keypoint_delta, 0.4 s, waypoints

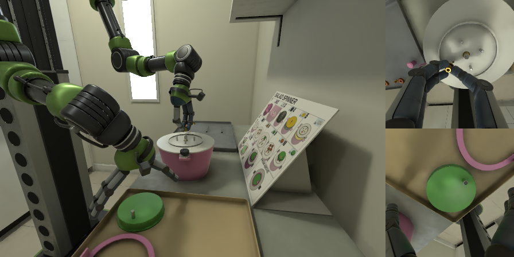R -130 286 365, 0 100 0, -81 0 -59, 126, tips 0 -102 128, 12 102 129, -12 102 129. L -33 180 617, 7 99 11, -48 13 -87, 3, tips 0 11 145, 12 -10 147, -12 -9 147. Base. Camera 336, 0 29 96, 100 1 0

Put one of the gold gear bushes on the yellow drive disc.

R500500500t500498498i500500499m500500500 L502504495503499502498500494t500497499i500504499m500503498 B500500500
